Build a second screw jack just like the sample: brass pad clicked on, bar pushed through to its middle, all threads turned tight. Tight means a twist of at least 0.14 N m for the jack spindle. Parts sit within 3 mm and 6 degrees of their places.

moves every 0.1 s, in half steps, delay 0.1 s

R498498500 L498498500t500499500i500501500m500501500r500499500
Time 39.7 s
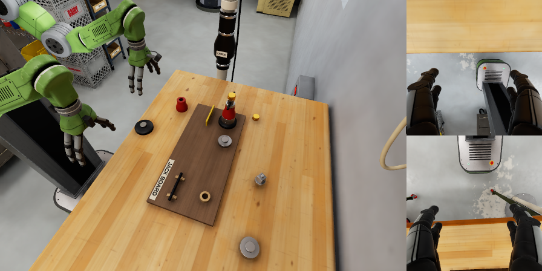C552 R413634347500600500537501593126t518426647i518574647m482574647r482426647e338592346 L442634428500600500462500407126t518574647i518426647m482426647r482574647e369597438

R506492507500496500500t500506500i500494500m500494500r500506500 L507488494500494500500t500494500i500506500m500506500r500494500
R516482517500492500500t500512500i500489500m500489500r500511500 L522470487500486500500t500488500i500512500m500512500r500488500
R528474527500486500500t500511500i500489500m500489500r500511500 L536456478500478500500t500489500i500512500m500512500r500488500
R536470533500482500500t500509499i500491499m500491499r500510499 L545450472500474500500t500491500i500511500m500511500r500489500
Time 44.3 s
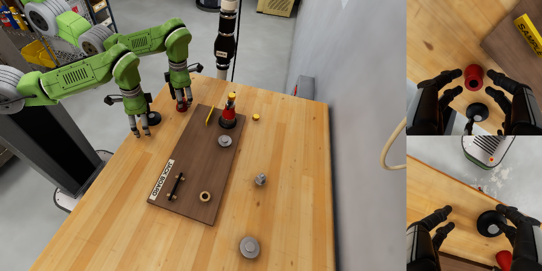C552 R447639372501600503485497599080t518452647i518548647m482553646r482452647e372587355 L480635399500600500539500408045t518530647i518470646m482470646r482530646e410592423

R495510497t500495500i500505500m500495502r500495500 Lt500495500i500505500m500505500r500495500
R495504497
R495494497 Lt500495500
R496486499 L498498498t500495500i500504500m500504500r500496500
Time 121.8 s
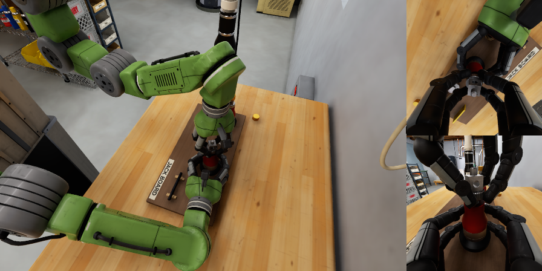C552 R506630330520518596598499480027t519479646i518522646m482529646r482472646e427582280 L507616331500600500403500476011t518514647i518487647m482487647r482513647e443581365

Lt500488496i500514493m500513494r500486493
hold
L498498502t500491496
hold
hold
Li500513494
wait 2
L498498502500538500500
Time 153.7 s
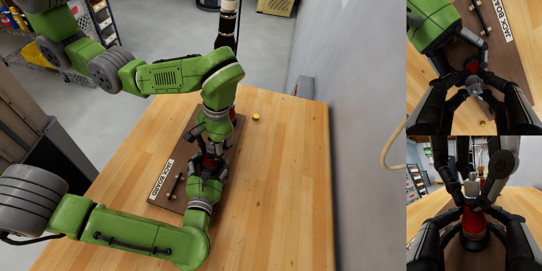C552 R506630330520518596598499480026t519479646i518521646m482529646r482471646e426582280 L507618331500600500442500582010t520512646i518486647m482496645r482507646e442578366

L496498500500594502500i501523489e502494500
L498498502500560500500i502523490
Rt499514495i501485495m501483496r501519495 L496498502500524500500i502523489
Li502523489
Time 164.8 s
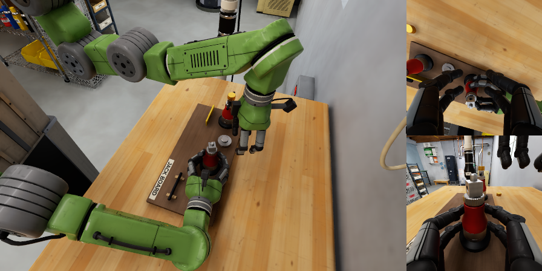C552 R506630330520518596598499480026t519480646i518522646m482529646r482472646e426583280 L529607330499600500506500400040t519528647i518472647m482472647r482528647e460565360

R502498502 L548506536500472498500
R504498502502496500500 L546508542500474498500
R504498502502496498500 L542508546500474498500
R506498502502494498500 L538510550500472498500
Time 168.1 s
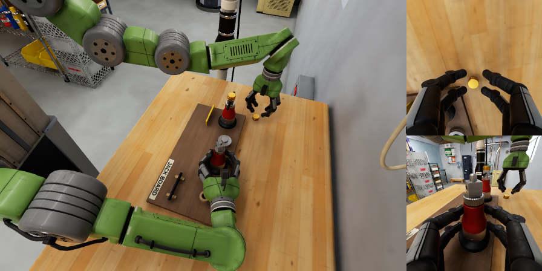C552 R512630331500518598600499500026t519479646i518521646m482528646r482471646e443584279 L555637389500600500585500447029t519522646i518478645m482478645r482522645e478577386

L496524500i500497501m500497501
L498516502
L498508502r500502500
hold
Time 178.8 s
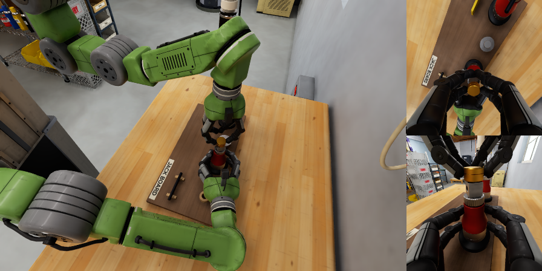C552 R512630331500518598600499500026t518479646i518522646m482529646r482471645e444584279 L512609336500600500599500513000t519506646i518493646m482480646r482519646e446572366

hold
hold
hold
hold
hold
hold
hold
hold
hold
hold
hold
hold
hold
Li500503499
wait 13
L498502500
L498504500
L498506502
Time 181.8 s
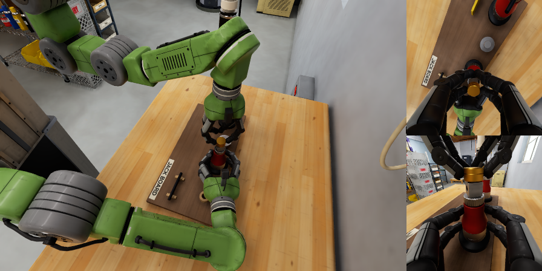C552 R512630331500518598600499500026t518479646i518522646m482529646r482471645e444584279 L512609336500600500599500514000t519506646i518493646m482480646r482519646e446572366

L500506502
L500506502
L498506502
L498506502
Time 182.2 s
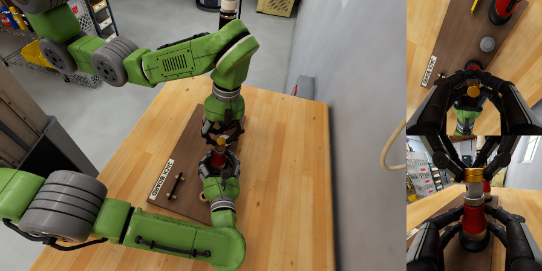C552 R512630331500518598600499500026t518479646i518522646m482529646r482471645e444584279 L512610336500600500599500514000t519506646i518493646m482480646r482519646e446573366

hold
Li500504498
hold
Ri499482493m499484497r499519495
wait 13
Li500503499
hold
Ri499482493m499483496r499519495
hold
hold
hold
hold
hold
hold
hold
L500500500
L500498500
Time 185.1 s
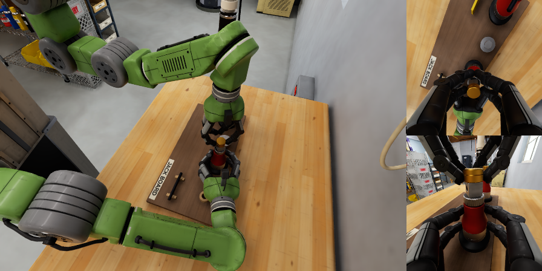C552 R512630331500518598600499500026t518479646i518521646m482529646r482471645e444584279 L512610336500600500599500514000t519506646i518493646m482480646r482519646e446574366

L498496500
L498494500
L498494502
L498494502
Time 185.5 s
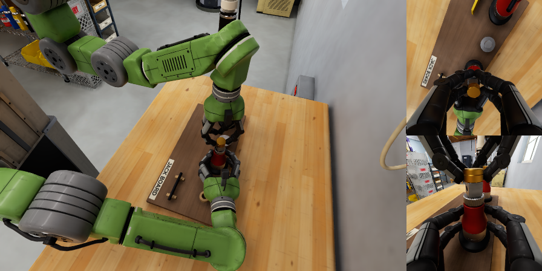C552 R512630331500518598600499500026t518479646i518521646m482529646r482471645e444584279 L512610336500600500599500514000t519506646i518493646m482480646r482519646e446573366

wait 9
Lt500497499
Ri499482493m499483496r499519495
Ri499482493m499483496r499519495
Ri499482493m499483496r499519495
Ri499482493m499483496r499519495
Ri499482493m499483496r499519495
Ri499482493m499483496r499519495
Rt501513495i499482493m499483496r499519495
Ri499482493m499483496r499519495
Rt500513495i499482493m499483496r499519495 Lt500498499
Ri499482493m499483496r499519495
Ri499482493m499483496r499519495
Ri499482493m499483496r499519495
hold
hold
hold
hold
L498492500
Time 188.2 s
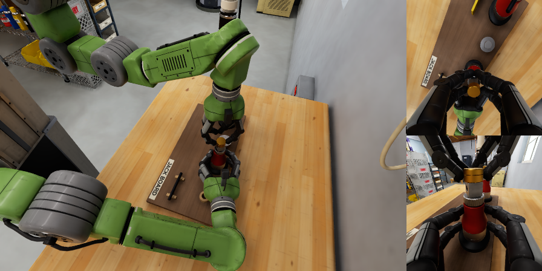C552 R512630331500518598600499500026t519479646i518521646m482529646r482471645e444584279 L512609336500600500599500514000t519506646i518493646m482480646r482519647e446573366

L498488502
L500484502
L498484502
L498484500
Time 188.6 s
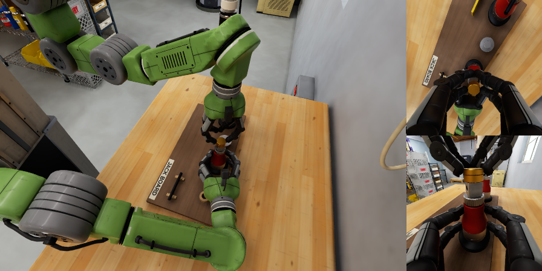C552 R512630331500518598600499500026t519479646i518521646m482529646r482471645e444584279 L512607336500600500599500514000t519506646i518493646m482481646r482518646e446571366

L498490502i500504498
L500492502
L498494500
hold
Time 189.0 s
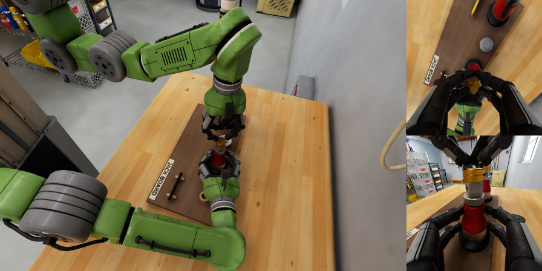C552 R512630331500518598600499500026t519479646i518521646m482529646r482471645e444584279 L512605336500600500599500514000t519506646i518493646m482484645r482516646e446569366

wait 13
Li500503499
hold
hold
hold
hold
hold
hold
hold
hold
hold
hold
hold
Lt500505500i500495501m500509500r500490500
Li500496500
Lm500508500r500492500
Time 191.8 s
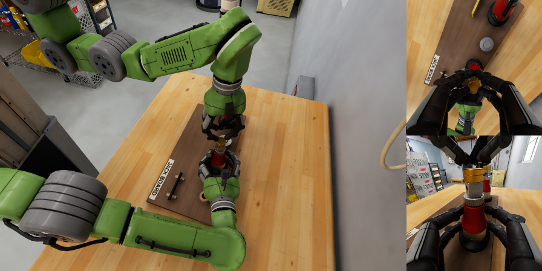C552 R512630331500518598600499500026t519479646i518521646m482529646r482471645e444584279 L512605336500600500599500514000t519506646i518493646m482484645r482515646e446569366

Li500499500
hold
Lt500499501
Li500501500
Lt500499500
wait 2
L498504502
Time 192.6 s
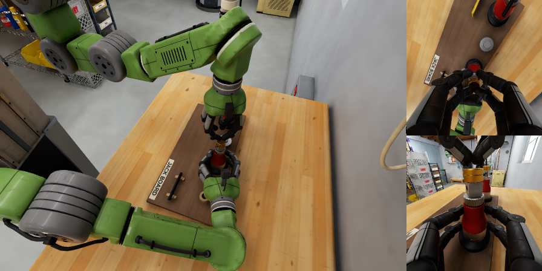C552 R512630331500518598600499500026t519479646i518521646m482529646r482471645e444584279 L512605336500600500599500514004t519510646i518490646m482493646r482507646e446569366

L498510502
L498512502
L498512500m500502499
L498514500m500503499r500498499
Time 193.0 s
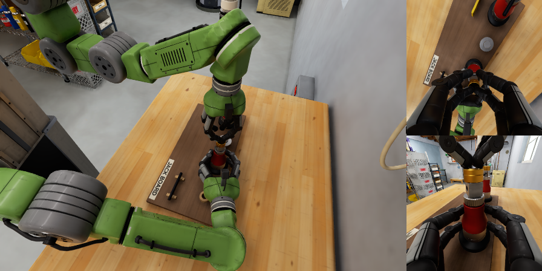C552 R512630331500518598600499500026t519479646i518521646m482529646r482471645e444584279 L512606336500600500599500514004t519510646i518490646m482492646r482507646e446570366

L498516500m500505499
Lm500506499r500497499
L498516502m500507500r500497500
Lm500507501r500497501
hold
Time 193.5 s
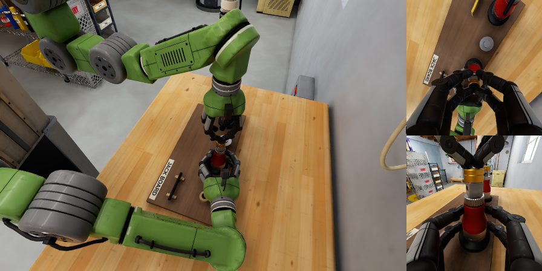C552 R512630331500518598600499500026t519480646i518522646m482529646r482471645e444584279 L512606336501600499599499514004t519510646i518490646m482494645r482507645e446571366

L500516504m500505500r500499500
L499508512502496502500m500501499r500500499
L499500524502494502500i500499500m500499499
L494500534502490500500t500502500i500498500m500497499r500501499
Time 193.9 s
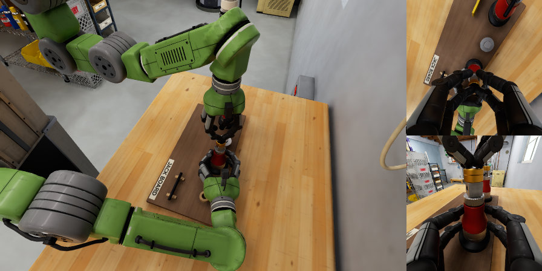C552 R512630331500518598600499500026t519479646i518522646m482529646r482471645e444584279 L512606336500600499599500514004t519510646i518490646m482495646r482508646e446570367

L488502537502484500500t500505500i500495500m500493500r500504500
L483506527502480500500t500510500i500490500m500487501r500511501
L481510513500478500500t500508500i500492500m500488501
L482512503500476500500r500508501
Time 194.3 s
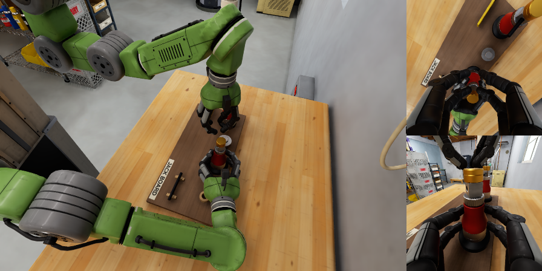C552 R512630331500518598600499500026t519479646i518521646m482529646r482471645e444584279 L510607343500600500596500527017t519517646i518484646m482486646r482514646e443571370

L482512499500474500500
L480512499502472500500
L480514497502470502500
L482514495500470500500
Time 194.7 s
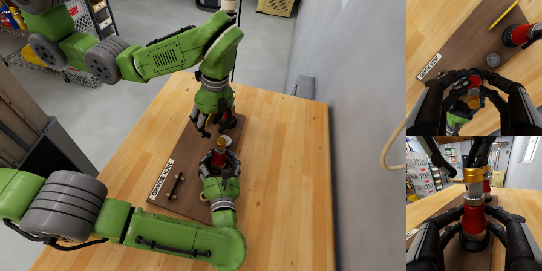C552 R512630331500518598600499500026t519479646i518521646m482529646r482471645e444584279 L506609343500600500589500545023t519520646i518480646m482480646r482519647e440575371

L484514495500468500500
Rt500511496i500483494m500485497r500517497 L484512495500468500500
Rt500513496i500482493m500483496r500519496 L486508493500468500500
L486504489500466500500
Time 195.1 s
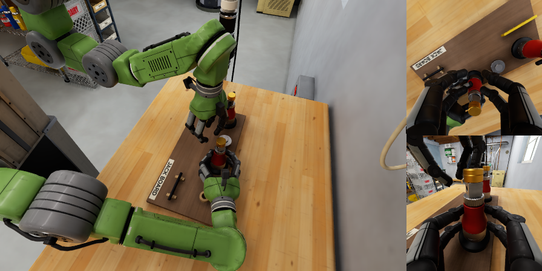C552 R512630331500518598600499500026t519479646i518521646m482529646r482471646e444584279 L503612342500600500576500565023t519520646i518480646m482480646r482520647e437577371

Rt500513495 L485504487500464502500
L483504487498464500500
L483502485498464500500
L483500481500464500500
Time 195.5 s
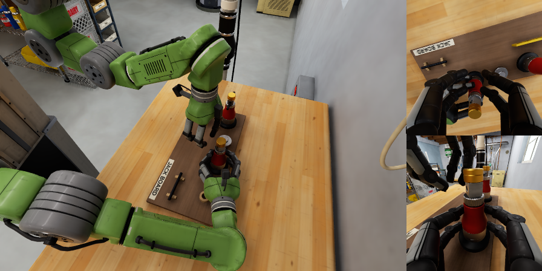C552 R512630331500518598600499500026t519479646i518521646m482529646r482471646e444584279 L500613339500600500559500581023t519520646i518480646m482480646r482520647e436579371

L483502479500464500500
Rt500508497i500487496m500489498r500513498 L483502479500464500500
Rt500509497i500486495m500488498r500514497 L481502477500462500500
Rt500511496i500485494m500486497r500516496 L481500475500462500500
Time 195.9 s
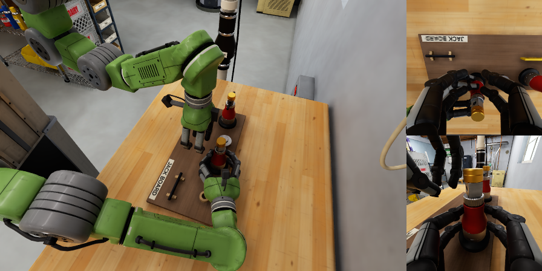C552 R512630331500518598600499500027t519479646i518521646m482529646r482471646e444584279 L497614334500600500532500595023t519520646i518480646m482480646r482520647e434579370

Rt500509497i500488495m500489498r500513497 L481500473498462500500
L483502473498462500500
L483502473500462502500
L483502475500462502500
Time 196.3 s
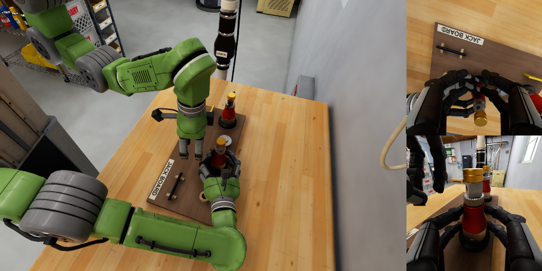C552 R512630331500518598600499500027t519479646i518522646m482529646r482471646e444584279 L494614329500600500508500600023t519520646i518480646m482480646r482520647e433580368

L483502477500462500500
L483506479500464500500
Rt500510496i500485495m500487497r500515497 L483506479498464500500
Rt500509497i500487496m500489498r500513497 L483508481498462500500
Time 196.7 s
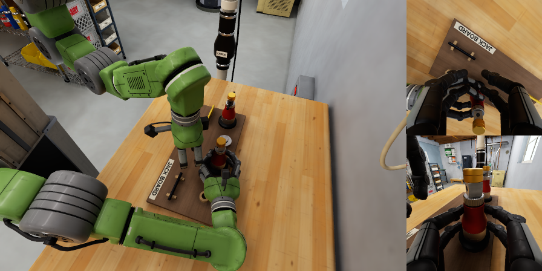C552 R512630331500518598600499500027t519479646i518522646m482529646r482471646e444584279 L490615323500600501477499597023t519520646i518480646m482480646r482520647e433580366

L485508481500464500500
L485510481500464500500
L485512481500466500500
L485512483498466500500
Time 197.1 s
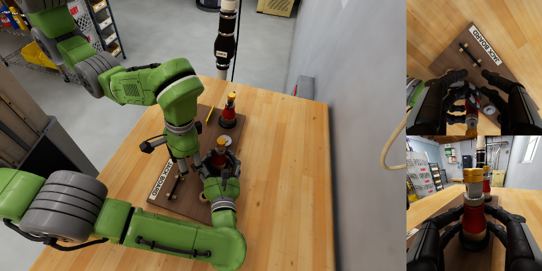C552 R512630331500518598600499500027t519479646i518522646m482529646r482471646e444584279 L488617319500600500455499589023t519520646i518480646m482480646r482520647e432582365

L485512483498466500500
L485514483500468500500
L487514485500468500500
L487514485500470500500
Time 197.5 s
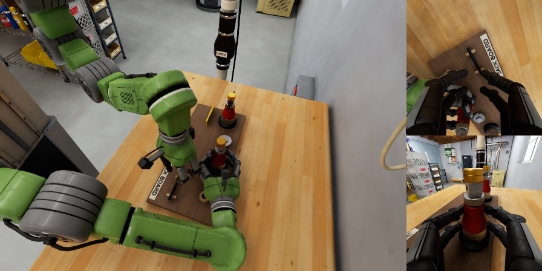C552 R512630331500518598600499500027t519479646i518522646m482529646r482471646e444584279 L485620315500600500432500573023t519520646i518480646m482480646r482520647e432585364

L489514487500470500500
L489514487500472500500
L489514487498474500500
L489516487498474500500
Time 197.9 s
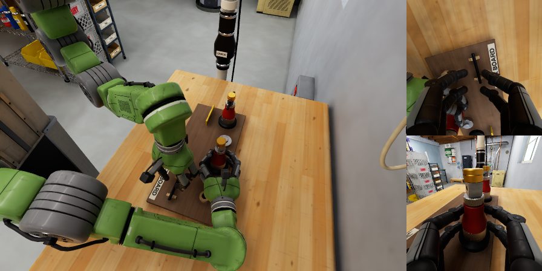C552 R512630331500518598600499500027t519479646i518522646m482529646r482471646e444584279 L483624312500600500418499557023t519520646i518480646m482480646r482520647e431588362

L490516490500476500500
L490514490500478500500
L488512489500480500500
L490512492500482498500
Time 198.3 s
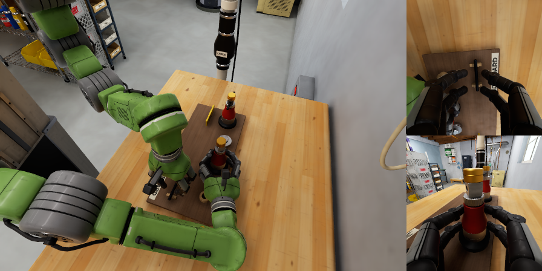C552 R512630331500518598600499500027t519479646i518522646m482529646r482471646e444584279 L481627309499600500409499542023t519520646i518480646m482480646r482520647e431592361

Rm500488498r500514497 L494510492500482498500
Ri500488496m500489498r500513497 L496506496
hold
L498498502498500500500
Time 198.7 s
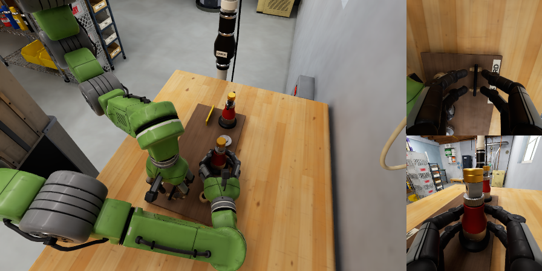C552 R512630331500518598600499500027t519479646i518522646m482529646r482471646e444584279 L480629307500600501405500533023t519520646i518480646m482480646r482520647e431594360

Ri500487496m500488498r500514497
Rm500489498r500513497
L498500502t500498500i500502500m500502500r500498500
L498504506t500495499i500507498m500507498r500492498
L500510510t500499500i500501500m500502500r500499500
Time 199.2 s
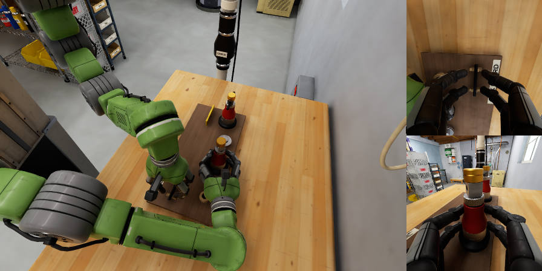C552 R512630331500518598600499500027t519479646i518522646m482529646r482471646e444584279 L480629307500600500405500532023t519519646i518481646m482480646r482519647e431595361

L501518516500502500500e496504510
Re506498498 L503520520e493500516
L501522520500502500500e491504514
L501524518e494510510
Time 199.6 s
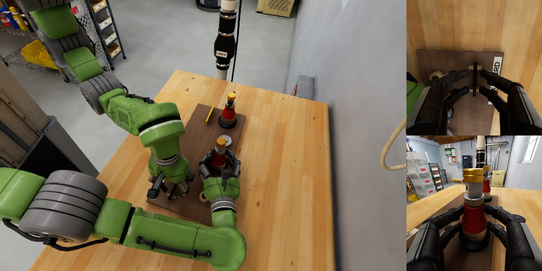C552 R512630331500518598600499500027t519479646i518522646m482529646r482471646e444583279 L480632310500600500406500533020t519518646i518482646m482483646r482518647e430595363

L499522512
L498518506
L498512502
L500510502
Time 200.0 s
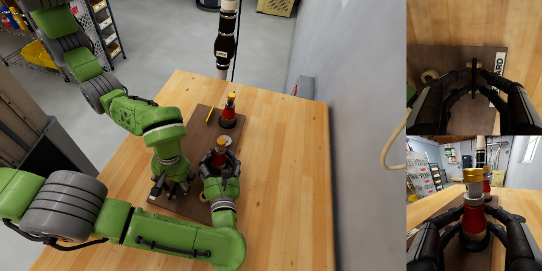C552 R512630331500518598600499500027t519479646i518522646m482529646r482471646e444584279 L481637313500600500406500534020t519518646i518482646m482483646r482518647e429598365

hold
hold
hold
L498500500t500496500i500504500m500504500r500495500
L498502500
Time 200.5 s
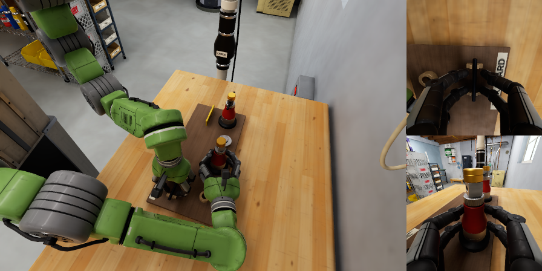C552 R512630331500518598600499500027t519479646i518522646m482529646r482471646e444584279 L481639313500600500406500534020t519518646i518482646m482483646r482518647e429599365

Lt500496500i500504500m500504500r500495500
Lt500496500i500504500m500504500r500494500
Lt500496500i500504500m500504500r500495500
Lt500496500i500505500m500505500r500494500
